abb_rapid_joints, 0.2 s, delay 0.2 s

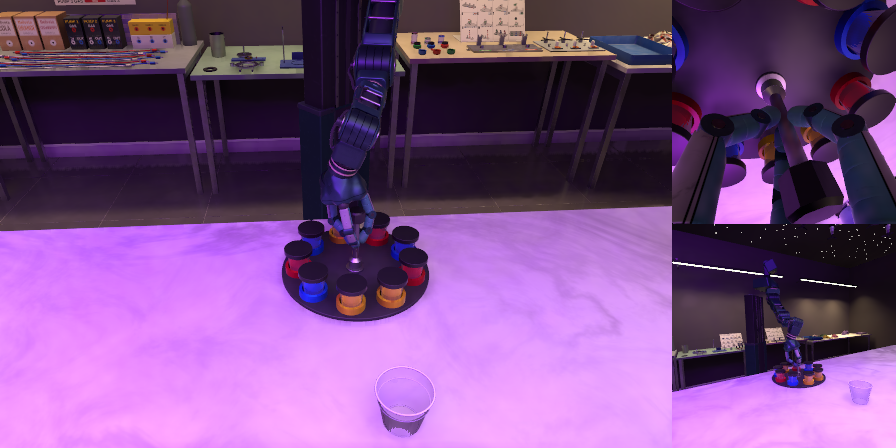R joints 53 53 34 -21 -97 -65, 415 -443 84, 28 5 -96, 94 18 29, 9, tips 0 -13 152, 11 6 152, -11 6 152. Torso joints 814. Base. Camera 1013 -1057 671, -62 57 -54, 68 73 0
MoveAbsJ [52.7,53.4,34.1,-21.1,-97.4,-64.5], vmax, fine, tool0;
g_MoveTo 8.8;
Set_thumb [0.0,-12.7,152.0];
Set_index [11.0,6.4,151.6];
Set_middle [-10.9,6.3,152.0];
Set_torso [813.9];
Set_base [0.0,0.0,0.0];

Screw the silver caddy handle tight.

MoveAbsJ [52.6,53.2,34.5,-4.0,-110.3,-9.3], vmax, fine, tool0;
g_MoveTo 0.0;
Set_thumb [0.0,2.1,144.2];
Set_index [-5.7,-3.5,140.8];
Set_middle [6.9,-4.6,140.1];
Set_base [-0.2,0.0,0.0];
